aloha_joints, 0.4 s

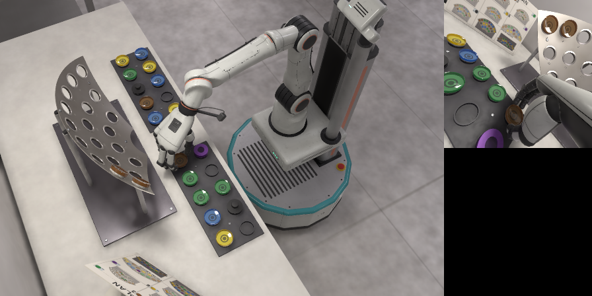R joints -5 -2 97 -3 57 -35, 619 105 887, 1 0 -100, 94 34 1, 51, tips 21 30 177, 34 101 178, 9 102 178, -14 57 94, -30 56 84. Torso joints 203. Base. Camera 887 903 2254, -26 -47 -84, -88 48 0
[-0.088, -0.031, 1.698, -0.054, 0.991, -0.616, 0.37, 0.021, 0.030, 0.177, 0.034, 0.101, 0.178, 0.009, 0.102, 0.178, -0.014, 0.057, 0.094, -0.030, 0.056, 0.084, 0.203, 0.000, 0.000, 0.000]

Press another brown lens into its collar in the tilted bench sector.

[-0.088, -0.032, 1.702, -0.053, 0.987, -0.615, 0.26, 0.022, 0.045, 0.174, 0.033, 0.093, 0.176, 0.009, 0.096, 0.176, -0.014, 0.057, 0.091, -0.030, 0.056, 0.083, 0.203, 0.000, 0.000, 0.000]
